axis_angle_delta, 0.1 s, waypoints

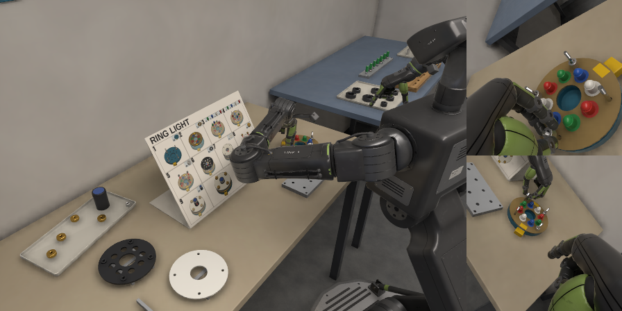R 328 -230 1040, 0 2 -100, 71 71 1, 72, tips 15 -12 123, 15 105 124, 7 44 75, -10 40 66, -21 39 60. L 504 75 896, 3 -1 -100, -66 75 -3, 5, tips 15 -35 124, 25 -55 126, 6 -57 126, -10 -43 57, -22 -41 52. Base. Camera -386 855 1614, 72 -43 -55, -52 -85 -2

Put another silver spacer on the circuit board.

right position: 0.0 0.0 0.0; rotation: -0.51 -0.30 -0.80 0.6; gripper: 7.2; thumb: 0.1 0.0 0.0; index: 0.0 0.0 0.1; middle: 0.0 0.0 0.0; ring: 0.0 0.0 0.0; little: 0.0 0.0 0.0
left position: 0.0 0.0 0.1; rotation: -0.02 1.00 0.00 0.5; gripper: 0.0; thumb: 0.0 -0.1 0.0; index: 0.0 0.1 0.0; middle: 0.0 0.1 0.0; ring: 0.0 0.0 0.0; little: 0.1 0.0 0.0
base: 0.0 0.0 0.0
